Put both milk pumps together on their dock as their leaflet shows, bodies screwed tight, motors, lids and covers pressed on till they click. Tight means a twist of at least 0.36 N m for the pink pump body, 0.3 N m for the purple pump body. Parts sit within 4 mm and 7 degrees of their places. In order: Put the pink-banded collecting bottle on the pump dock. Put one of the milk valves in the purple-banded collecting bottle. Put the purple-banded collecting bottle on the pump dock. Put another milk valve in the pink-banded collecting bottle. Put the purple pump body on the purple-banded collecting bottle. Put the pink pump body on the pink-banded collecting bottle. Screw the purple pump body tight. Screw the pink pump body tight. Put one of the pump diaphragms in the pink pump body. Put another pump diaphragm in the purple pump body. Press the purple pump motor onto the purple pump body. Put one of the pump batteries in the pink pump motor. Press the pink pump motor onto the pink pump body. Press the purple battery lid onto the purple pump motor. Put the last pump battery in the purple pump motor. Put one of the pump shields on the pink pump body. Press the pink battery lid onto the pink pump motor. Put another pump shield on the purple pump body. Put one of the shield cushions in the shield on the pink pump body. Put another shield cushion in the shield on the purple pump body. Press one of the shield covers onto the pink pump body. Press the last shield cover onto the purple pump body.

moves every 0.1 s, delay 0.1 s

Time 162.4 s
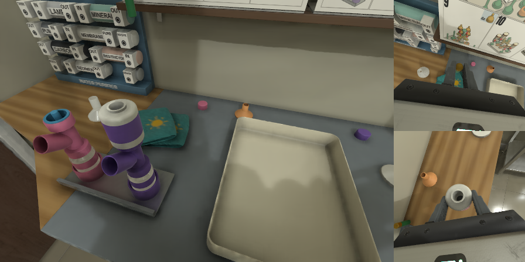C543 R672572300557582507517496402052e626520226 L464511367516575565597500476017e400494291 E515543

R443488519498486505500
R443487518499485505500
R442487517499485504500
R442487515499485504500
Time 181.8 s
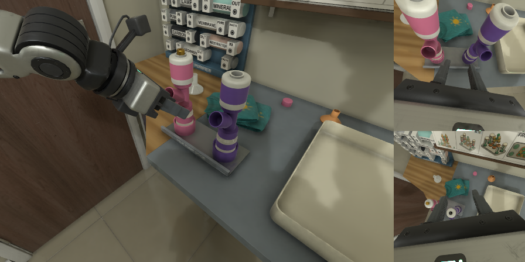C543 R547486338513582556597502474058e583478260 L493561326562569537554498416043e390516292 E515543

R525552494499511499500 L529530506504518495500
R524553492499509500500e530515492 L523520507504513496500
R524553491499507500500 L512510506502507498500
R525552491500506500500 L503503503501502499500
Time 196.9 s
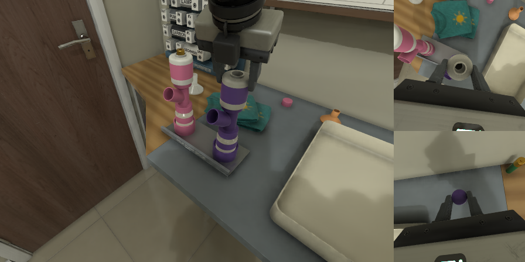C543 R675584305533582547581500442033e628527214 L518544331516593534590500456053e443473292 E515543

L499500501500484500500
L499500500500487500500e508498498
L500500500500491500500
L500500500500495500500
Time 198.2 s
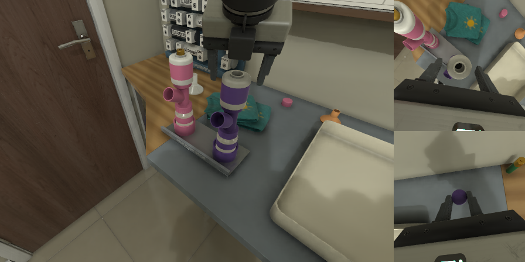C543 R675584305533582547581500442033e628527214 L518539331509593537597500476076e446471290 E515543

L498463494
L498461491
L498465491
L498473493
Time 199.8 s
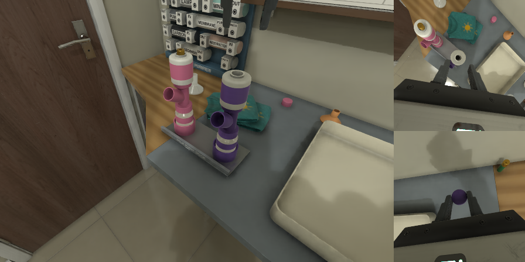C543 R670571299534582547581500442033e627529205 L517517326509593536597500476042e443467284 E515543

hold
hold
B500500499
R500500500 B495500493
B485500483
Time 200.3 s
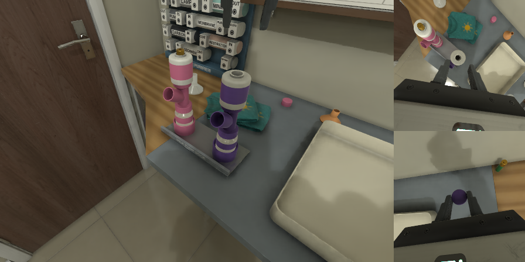C543 R670570298533582547581500442033e627529205 L517517326509593536597500476042e443467284 E515543

B474501470
R501499497 B464501458
R501499497 B456502448
L501500499 B449503440
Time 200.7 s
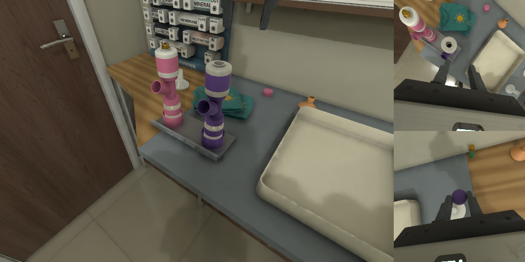C543 R671570298533582547581500441033e627529205 L517517326509593536597500476042e443467284 E515543

B444504433
R499499499500501500500 L500499499 B440504428
B438504425
R500499500 B438504425
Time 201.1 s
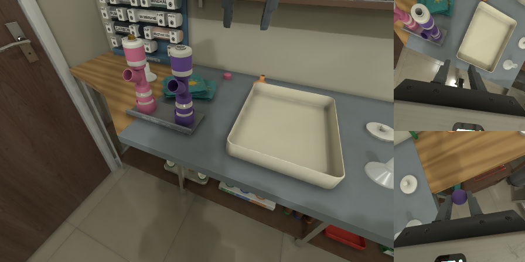C543 R671570298534582547581501441033e627529205 L517517326509593536597500476042e443467284 E515543

R500499500 B439504428
B443504432
B448504437
B454503445
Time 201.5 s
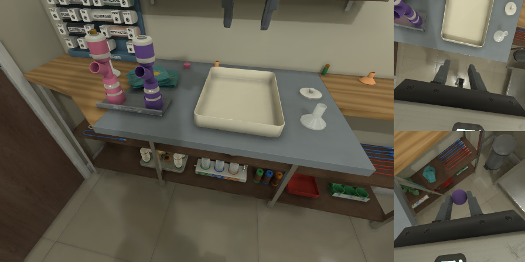C543 R671570298534582547581501441033e627529205 L517517326509593537597500476042e443467284 E515543

R499500502 B462501455
B472501466
B482501477
R499501503 L499501502 B492500489
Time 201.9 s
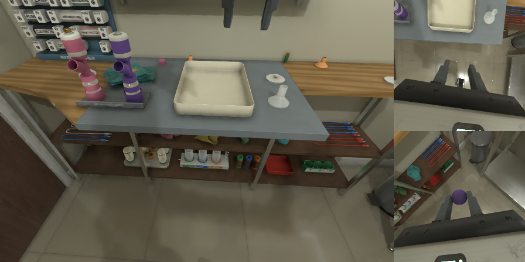C543 R670570298534582547581501441033e627529205 L517517326509593537597500476042e444467285 E515543

R499501503499499500500 L498501502 B502499494
B513499488
B523500477
R502501500 L502501501 B532499467
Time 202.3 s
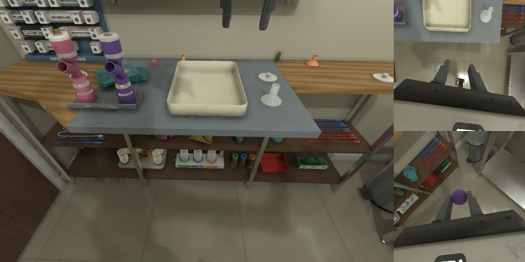C543 R670570299533582547581500442033e627529206 L517517326509593537597500476042e443467284 E515543

B540498457
R501501499 B548498449
R501501499500501500500 B555498442
B560497437
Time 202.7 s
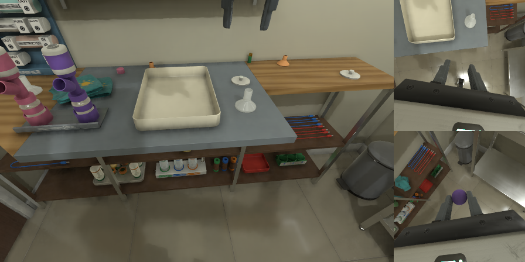C543 R671570298534582546581500441033e627529205 L517517326509593537597500476042e443467284 E515543

L501500500 B563496434
B565495431
B566495430
B565496431
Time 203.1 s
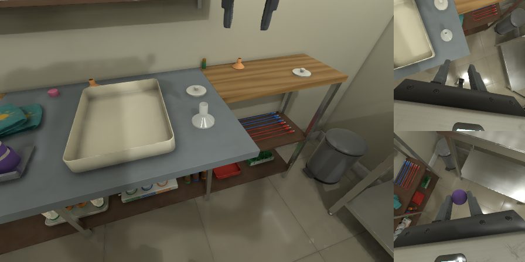C543 R671570298534582546581500441033e627529205 L517517326509593536597500476042e444467284 E515543

B563496434
B559496438
B553497444
B546498451
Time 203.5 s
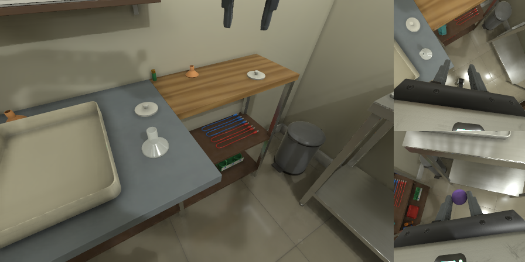C543 R671570298534582546581500441033e627529205 L517517326509593536597500476042e443467284 E515543

B539499459
R499500500 B530499468
L499500500 B521500478
R499499500 B511500489
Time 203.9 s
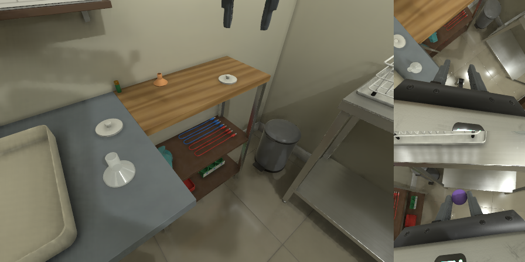C543 R670571298534582546581500441033e627529205 L517517326509593536597500476042e443467284 E515543

L498499499
R499499500
hold
R500500501500499500500
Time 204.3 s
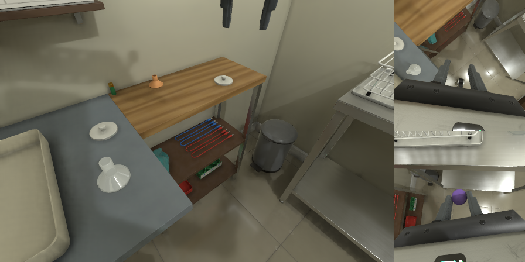C543 R670570299534582546581500441033e627529205 L517517326509593537597500476042e443467284 E515543

hold
hold
hold
L493509508501495501500e498505508
L486520516503489502500e497507511
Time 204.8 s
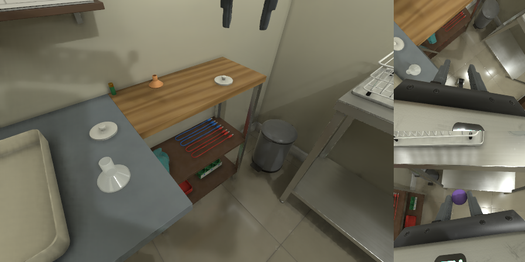C543 R670570299533582547581500442033e627529205 L517517326509593537597500477042e443468286 E515543

L476528523505484502500e495506508
L468531526507481503500e491508510
L462532527507482503500e487510511
L458531527506484502500e481514514
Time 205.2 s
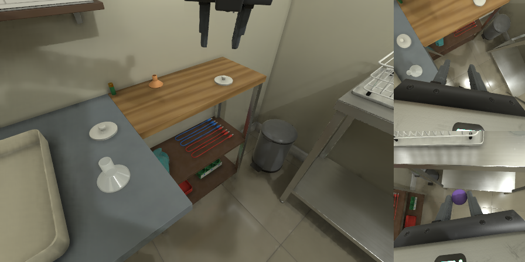C543 R670570299533582547581500442033e627529205 L505530337495589545600505502042e439472290 E515543

L456527527506486501500e476517516
L456526527506487501500e474520516
L456525528505489501500e472525517
L456525529505491501500e469531517
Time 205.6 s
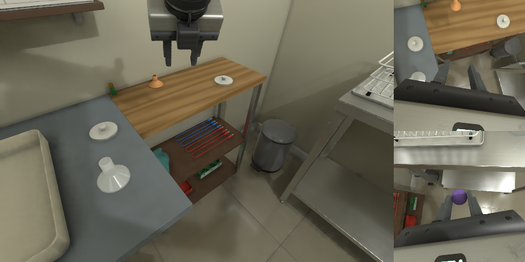C543 R670570299533582547581500442033e627529205 L486542349483585550597505523042e427481298 E515543

L457524529505492501500e469534515
L457523530504493501500e472533512
L458523531504494501500e473534509
L459524532504494501500e478530506
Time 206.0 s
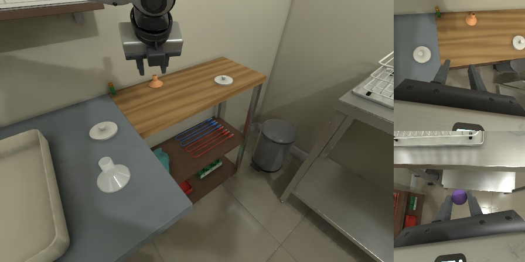C543 R670570299533582547581500442033e627529205 L466553362476581553594505535042e414496303 E515543

L459524533504494500500e481527503
L460523533503495500500e483527502
L460523534503496500500
L461523535503496501500
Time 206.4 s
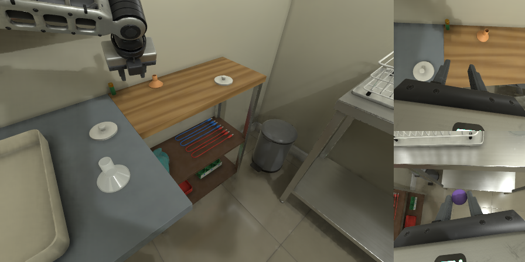C543 R670570299533582547581500442033e627529205 L448563377471579555590503543042e407508304 E515543

L462523535503496500500e494523504
L463523535503497500500
L463523535503497500500
L466521534503497500500
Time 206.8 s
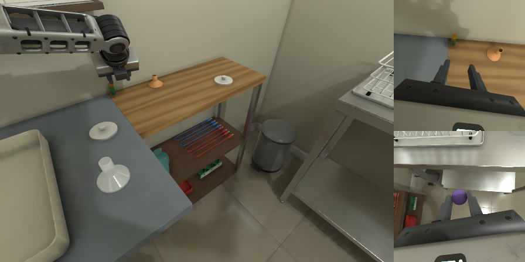C543 R670570299533582547581500442033e627529205 L431574392467576556587502549042e406517306 E515543

L473517528503498500500
L480512521502499500500
L490506512
hold
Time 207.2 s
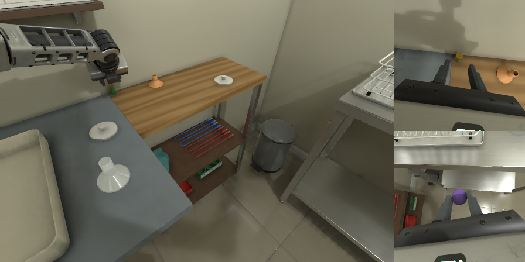C543 R670570299533582547581500442033e627529205 L419581403465575557586501552042e409522309 E515543

hold
hold
L497500505
L494500511
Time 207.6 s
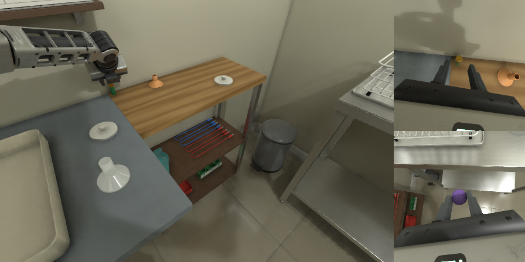C543 R670570299533582547581500442033e627529205 L419581404466575557586500551042e409522309 E515543

L493502512501500500500
L493505511
L495508507
L498511503
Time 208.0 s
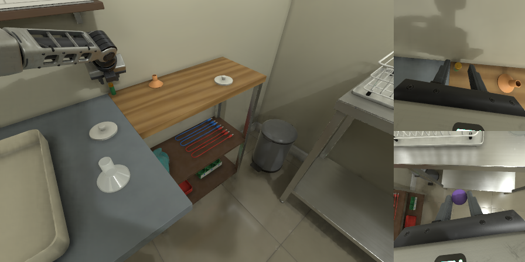C543 R670570299533582547581500442033e627529205 L416583409466574558586500551042e412525311 E515543

L500509501e504500502
L501506500500500500460e503500502
L501502500500499499460e501502501
L499501500500499499469
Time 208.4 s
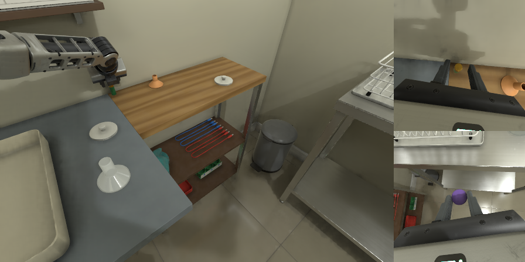C543 R670570299533582547581500442033e627529205 L416586409466574558586500551018e413526312 E515543

L499500500500500500500
hold
hold
L500500499
L501496497
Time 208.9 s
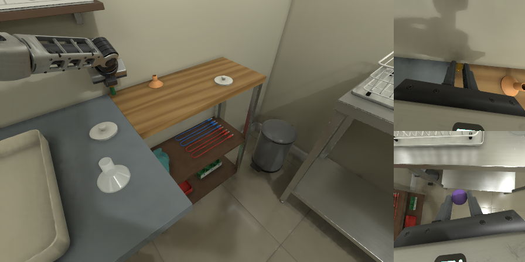C543 R670570299533582547581500442033e627529205 L416586409466574558586500552017e413526312 E515543

L503490494
L508481488
L512474481
L515466476e485478487
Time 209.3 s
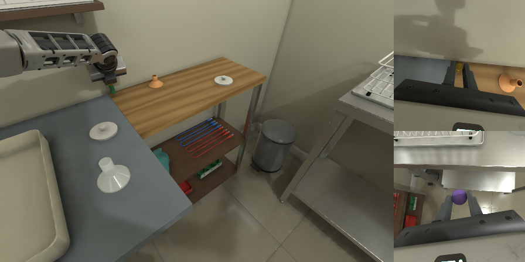C543 R670570299533582547581500442033e627529205 L418581405466574558586500552017e408521308 E515543

L517461475
L523464473499502500500
L530470471499504500500
L537476471499506500500
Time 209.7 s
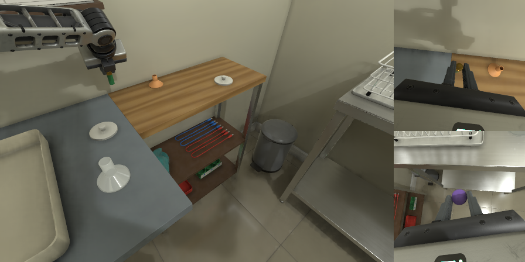C543 R670570299533582547581500442033e627529205 L427565394467574558587500549017e403513303 E515543

L544481472498508500500e503487498
L548483474498508499500e509484501
L549481477498509499500e513486504
L550479480498510500500e516486505
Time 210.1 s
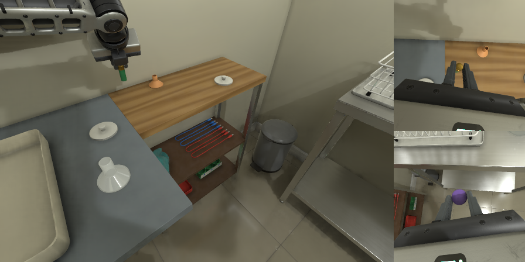C543 R670570299533582547581500441033e627529205 L447556382475575561592500539017e405507303 E515543

L551478483499511500500e520484506
L551476486499511499500e522484506
L551474489499511499500e524485506
L550473491500512500500e526486506
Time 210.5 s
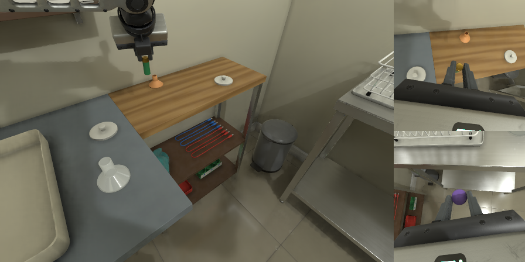C543 R670570299533582547581500441033e627529205 L469546374485577562597500524017e415500306 E515543

L550472493500513500500e527486505
L550471494500514500500e527487503
L550471494501516500500e527488502
L550471493502517499500e524490501
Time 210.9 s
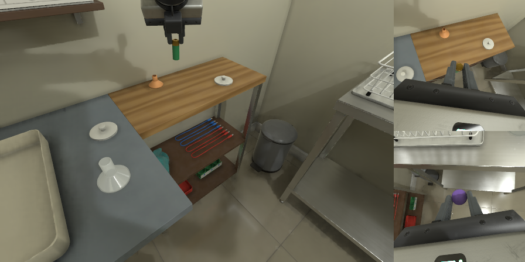C543 R670570299533582546581500441033e627529205 L491533371498577564600500503017e428494308 E515543

L547472492502517499500e522492501
L538477492502516500500e517494500
L529483493502513500500e511496499
L515491496502507499500
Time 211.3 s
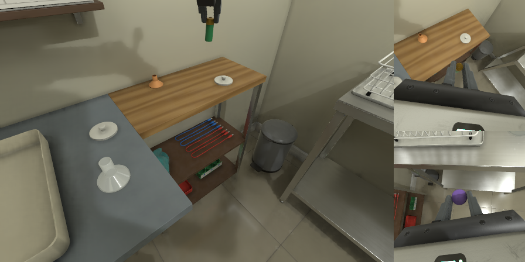C543 R670570299533582547581500442033e627529205 L510522368514575565598500478017e436491308 E515543

L504497499
hold
hold
B499500501
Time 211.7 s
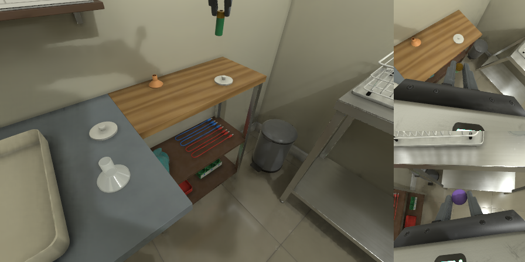C543 R670570299533582547581500442033e627529205 L512520367517574565597500475017e436491308 E515543

B494500505
B486500514
B476499524
R499499500 B466499534
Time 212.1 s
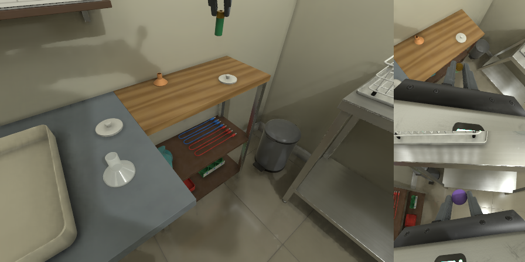C543 R670570299533582546581500442033e627529205 L512520367517574565597500475017e436491307 E515543

L499499499 B457499542
R499499500 B450498549
B444497555
L500499499 B439496560
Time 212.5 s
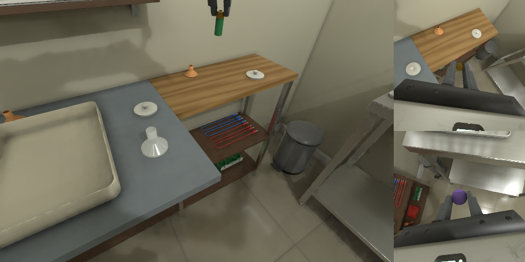C543 R670570299533582546581500441033e627528206 L512520367517574565597500475017e436491307 E515543

R499500500 L499499499 B436496564
B434496566
B434496566
B435496565
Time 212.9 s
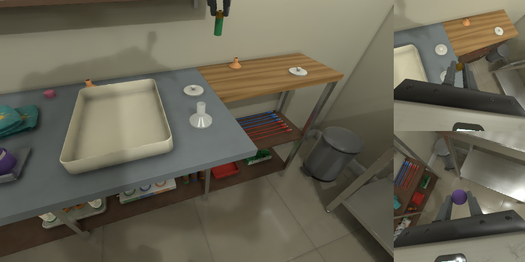C543 R670570299534582546581500441033e627528206 L512520367517574565597500475017e436491307 E515543

B438496562
R501500500 B443497558
B448497552
B455498545
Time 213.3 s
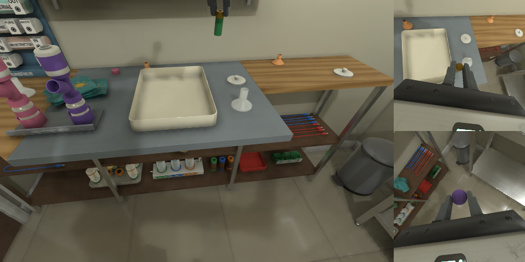C543 R670570299534582546581500441033e627528206 L512520367517574565597500475017e436491308 E515543

B463499537
R501501500 L502501501 B472499529
R501501500 B481500519
R501501499 B491500509
